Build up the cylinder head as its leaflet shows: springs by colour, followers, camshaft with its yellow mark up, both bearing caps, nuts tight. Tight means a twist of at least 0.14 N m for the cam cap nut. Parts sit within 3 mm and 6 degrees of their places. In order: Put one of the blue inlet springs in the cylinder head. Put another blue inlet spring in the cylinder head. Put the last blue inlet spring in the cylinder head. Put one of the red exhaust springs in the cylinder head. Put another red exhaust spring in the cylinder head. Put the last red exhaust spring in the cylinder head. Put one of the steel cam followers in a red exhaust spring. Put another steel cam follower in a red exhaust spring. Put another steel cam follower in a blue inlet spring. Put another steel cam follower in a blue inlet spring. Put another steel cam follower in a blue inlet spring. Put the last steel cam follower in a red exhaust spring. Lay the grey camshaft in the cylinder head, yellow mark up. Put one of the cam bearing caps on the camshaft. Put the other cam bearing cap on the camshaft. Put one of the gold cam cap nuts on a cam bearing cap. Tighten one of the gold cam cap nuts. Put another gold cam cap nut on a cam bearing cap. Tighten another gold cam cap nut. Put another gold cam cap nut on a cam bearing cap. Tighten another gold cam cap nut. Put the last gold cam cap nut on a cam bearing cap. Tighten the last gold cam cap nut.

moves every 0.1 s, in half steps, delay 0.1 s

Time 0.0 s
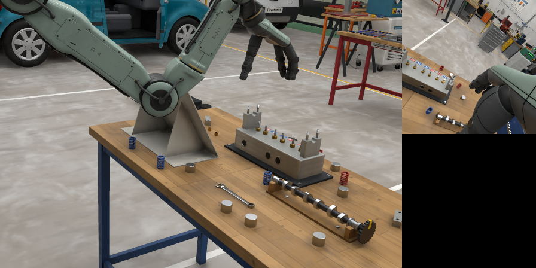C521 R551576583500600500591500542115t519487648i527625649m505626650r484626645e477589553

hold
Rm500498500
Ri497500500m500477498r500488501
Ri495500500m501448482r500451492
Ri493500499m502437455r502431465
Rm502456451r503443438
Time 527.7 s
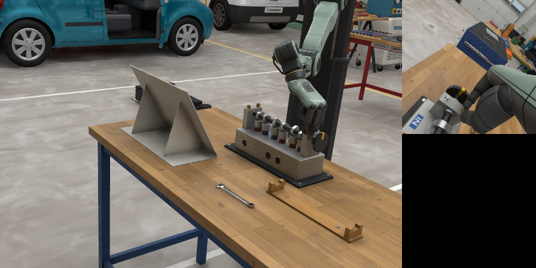C521 R596628616500600500558500419000t519543648i522568650m508553578r486550570e610592713

Rm500501499r500501498
R500498500500502500500
R500498500500508500500
R499498502500514500500
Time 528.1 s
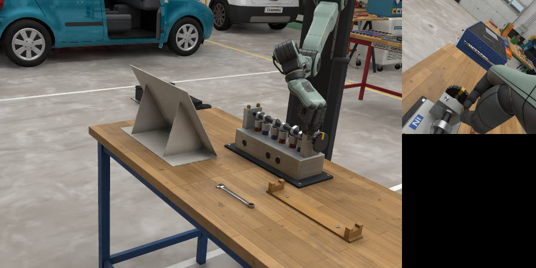C521 R596628616501600500557500418000t519543648i522568650m508554576r486551567e610592713

R499498502500516500500
R500498500500518500500
R498498499500518500500
R498498499500518500500
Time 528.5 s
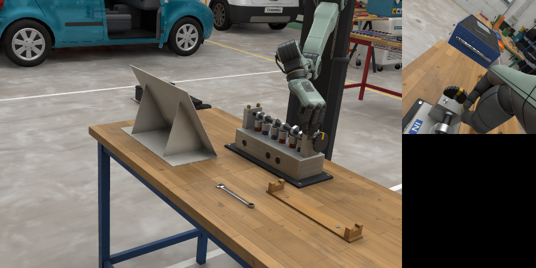C521 R596628616501600500546500411000t518543648i522568650m508554576r486551567e612596715

R498498499499518502500
R498498499499518502500t509536483
R498498499500518500500
R496498499500518500500
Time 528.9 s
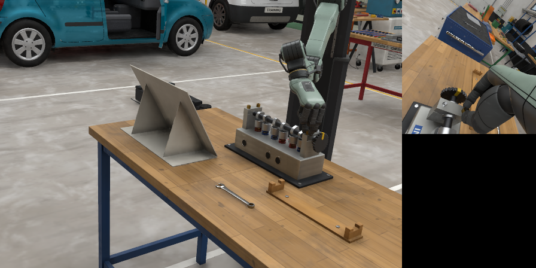C521 R597628616501600500533499406000t516543647i523567650m508554576r486551567e614599717

R498498499500518500500
R498498499500518500500
Rt512537482
hold
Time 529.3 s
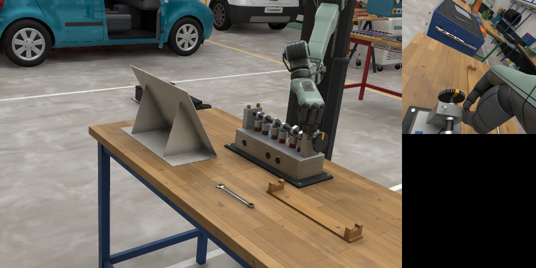C521 R597628616501600500521499402000t515543647i523567650m508554576r486551567e616602719

hold
R496498501501504503500
R496498501501506503500
R494498500500506500500t514537482i506465480
R492498499500506500500
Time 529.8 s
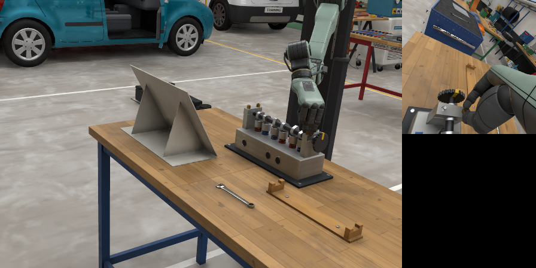C521 R597628616501600500518500402000t515543647i523567650m508554576r486551567e617602719

R492498499501506503500
R492498499501506503500
R490498499500508500500t515538482i506465481
R489498500500508500500
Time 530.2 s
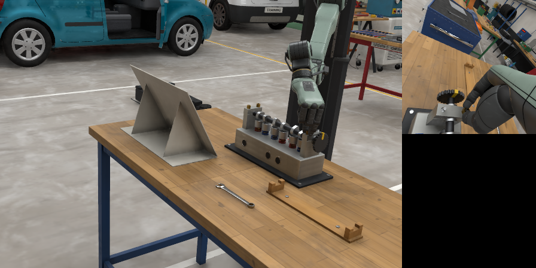C521 R597628616501600500515500401000t515543647i523567650m508554576r486551567e617603719

Rt516538482
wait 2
Rt509520493i502481492
Rt499500500i500499500
Rt500499500i500501500
